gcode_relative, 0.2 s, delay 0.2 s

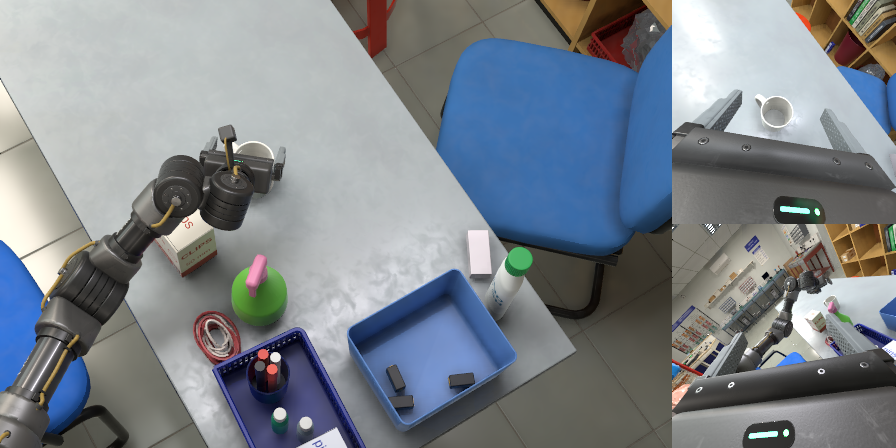R 373 30 450, 27 96 -7, 86 -28 -43, 110. L 703 603 216, 49 59 -64, 77 -64 1, 110. Camera 315 -177 1963, 24 31 -92, 85 -52 5

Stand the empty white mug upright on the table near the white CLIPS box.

M2
